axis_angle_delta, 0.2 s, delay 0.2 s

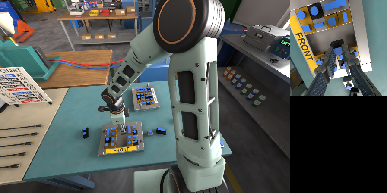R 337 230 98, 0 0 -100, 100 4 0, 17. Base. Camera 0 129 703, 69 -6 -72, -8 -100 0

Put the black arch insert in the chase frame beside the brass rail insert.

position: 0.1 -0.1 -1.3; rotation: -0.07 -0.51 -0.86 0.1; gripper: 0.8
base: 0.0 0.0 0.0
